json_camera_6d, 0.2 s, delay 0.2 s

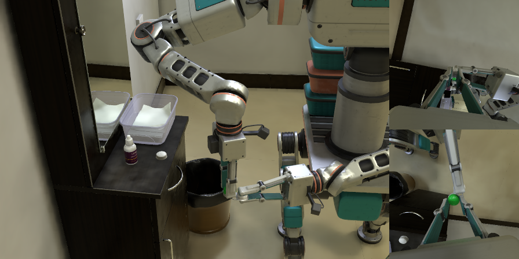R 89 151 1284, 3 84 54, 24 52 -82, 32. L 133 173 1285, -97 15 -19, -2 -84 -54, 13. Camera 864, -3 -84 -54
{"right": {"position": [0.089, 0.151, 1.284], "rotation": [0.970, -0.153, 0.186, 0.239, 0.516, -0.823], "gripper": 0.032}, "left": {"position": [0.133, 0.173, 1.285], "rotation": [0.235, 0.516, -0.824, -0.024, -0.844, -0.535], "gripper": 0.013}}

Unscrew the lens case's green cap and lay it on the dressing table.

{"right": {"position": [0.089, 0.147, 1.282], "rotation": [0.968, -0.158, 0.194, 0.248, 0.515, -0.821], "gripper": 0.026}, "left": {"position": [0.133, 0.173, 1.285], "rotation": [0.235, 0.517, -0.823, -0.025, -0.843, -0.537], "gripper": 0.000}}
